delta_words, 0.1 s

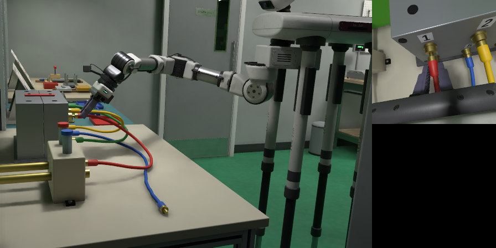R -340 278 1383, -56 80 -23, -39 0 92, 17. Base. Camera 1281, 1 21 98, 100 -6 0

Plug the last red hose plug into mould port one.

R left 12 near 5 tipaway 0 close 17 B500500500
